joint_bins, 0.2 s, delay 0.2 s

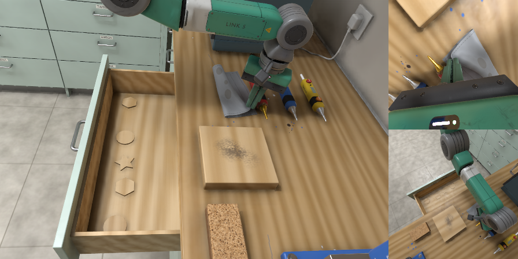R joints 10 24 -8 64 3 -94 108, 496 -51 195, -11 0 -99, -93 36 10, 2. Torso joints 417. Base. Camera 238 -593 680, 14 66 -73, 99 -7 12

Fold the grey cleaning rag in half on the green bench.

128 125 128 131 127 134 130 40 128 128 128 128
